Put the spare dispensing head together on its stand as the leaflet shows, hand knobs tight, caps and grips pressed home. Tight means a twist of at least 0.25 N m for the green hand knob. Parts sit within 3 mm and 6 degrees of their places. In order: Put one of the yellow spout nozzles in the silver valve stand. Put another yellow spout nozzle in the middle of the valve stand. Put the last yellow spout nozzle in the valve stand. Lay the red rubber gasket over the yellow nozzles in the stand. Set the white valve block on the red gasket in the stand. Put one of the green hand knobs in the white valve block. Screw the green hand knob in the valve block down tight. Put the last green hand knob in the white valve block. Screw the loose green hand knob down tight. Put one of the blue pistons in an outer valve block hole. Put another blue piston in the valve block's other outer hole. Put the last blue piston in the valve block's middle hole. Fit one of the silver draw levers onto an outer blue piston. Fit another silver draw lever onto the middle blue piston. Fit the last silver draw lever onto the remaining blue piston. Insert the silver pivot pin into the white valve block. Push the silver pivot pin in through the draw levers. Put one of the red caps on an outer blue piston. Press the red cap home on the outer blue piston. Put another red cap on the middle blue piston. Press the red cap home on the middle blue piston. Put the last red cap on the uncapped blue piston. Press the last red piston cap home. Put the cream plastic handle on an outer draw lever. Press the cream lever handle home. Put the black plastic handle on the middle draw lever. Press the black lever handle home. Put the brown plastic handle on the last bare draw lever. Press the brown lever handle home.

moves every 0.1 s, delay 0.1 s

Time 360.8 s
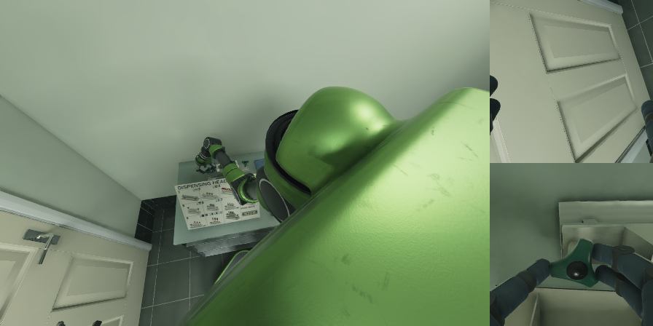C555 R443719392500600500595500532037t500473645i512525647m488529647e504646325 L360702213435571527565571473126t500575645i512426647m488426647e471657199 E448555

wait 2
R501497499500503500500
R501497499500507500500
R501497499500513500500
R501497499500518501500
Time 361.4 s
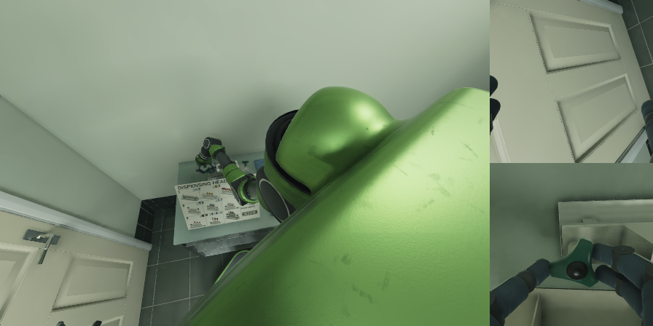C555 R443719392500600500596500529037t500473645i512525647m488529647e504647324 L360702213435571527565571473126t500575645i512426647m488426647e471656199 E448555

R500497500500522501500
R500497500500524500500
R500497500501524500500
R500497499501524500500
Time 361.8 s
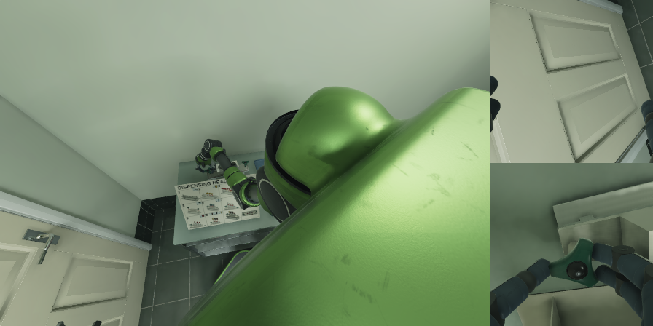C555 R443719392500600499600500505037t500473645i512525647m488529647e506648320 L360702212435571527565571473126t500575645i512426647m488426647e471656199 E448555

R501497499501524500500
R501498499500524500500
R500498499500524500500
R500498500500525501500
